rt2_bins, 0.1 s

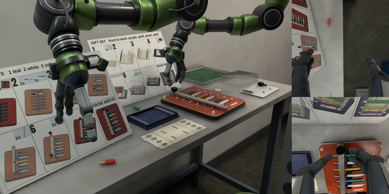R 392 205 87, 1 -4 -100, 7 -100 4, 40, tips 0 -29 145, 12 28 146, -12 28 147. L 120 828 187, 0 0 -100, -99 13 0, 126, tips 0 75 145, 12 -74 147, -12 -74 147. Base. Camera -395 1100 449, 69 -64 -34, -68 -73 -1

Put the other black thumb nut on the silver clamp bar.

0 128 128 129 128 128 128 174 128 128 128 128 128 128 128 128 128 128 128 128 128 128 128 0 128 128 128 128 128 128 128 128 128 128 128 128
